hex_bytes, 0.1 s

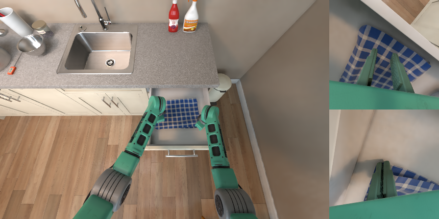R 252 838 196, 5 100 -5, -75 1 -66, 2. L -41 798 244, -1 100 0, -34 -1 94, 30. Base. Head 0 69. Camera 851, 0 93 36, 100 0 0

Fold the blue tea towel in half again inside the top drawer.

8117E67FF81B80075AF54800800800800800800B6E800800800800800
